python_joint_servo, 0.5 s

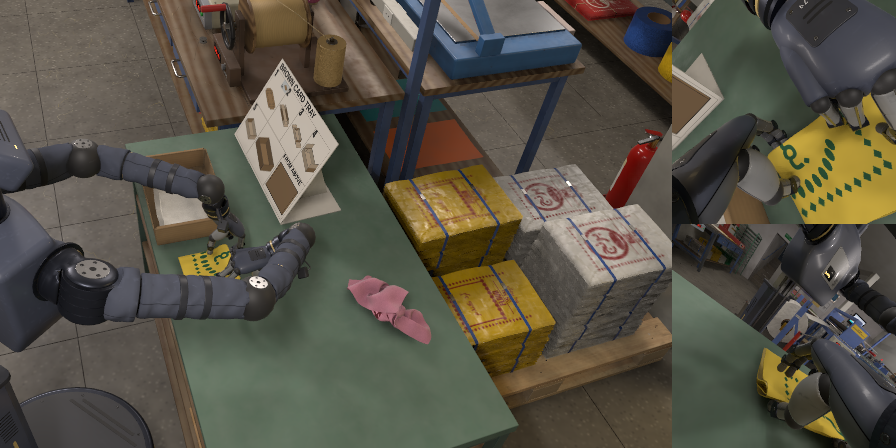R joints 69 47 -88 62 133 -111 -125, 435 -293 868, -34 26 -90, -72 55 43, 40, tips 15 19 124, 23 74 125, 6 74 125, -10 40 65, -21 39 59. L joints 80 -16 -93 52 75 -72 33, 516 -188 868, -31 24 -92, -73 56 39, 41, tips 15 -19 124, 24 -75 125, 6 -75 125, -10 -41 63, -21 -39 58. Torso joints 680. Base. Camera -447 -963 2270, 63 30 -72, 52 -85 11
right.servo_j([1.211, 0.814, -1.528, 1.078, 2.323, -1.939, -2.179])
right.gripper.move(0.040)
right.move_thumb(0.015, 0.019, 0.124)
right.move_index(0.023, 0.074, 0.125)
right.move_middle(0.006, 0.074, 0.125)
right.move_ring(-0.010, 0.040, 0.065)
right.move_little(-0.021, 0.039, 0.059)
left.servo_j([1.394, -0.275, -1.624, 0.911, 1.305, -1.251, 0.569])
left.gripper.move(0.041)
left.move_thumb(0.015, -0.019, 0.124)
left.move_index(0.024, -0.075, 0.125)
left.move_middle(0.006, -0.075, 0.125)
left.move_ring(-0.010, -0.041, 0.063)
left.move_little(-0.021, -0.039, 0.058)
torso.move(0.680)
base.move(0.000, 0.000, 0.000)

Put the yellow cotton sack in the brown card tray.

right.servo_j([1.231, 0.851, -1.516, 1.157, 2.318, -1.912, -2.138])
right.move_index(0.023, 0.075, 0.125)
right.move_middle(0.006, 0.075, 0.125)
right.move_ring(-0.010, 0.040, 0.066)
left.servo_j([1.415, -0.238, -1.620, 0.999, 1.283, -1.251, 0.622])
left.move_thumb(0.015, -0.018, 0.124)
left.move_ring(-0.010, -0.041, 0.066)
left.move_little(-0.021, -0.040, 0.059)
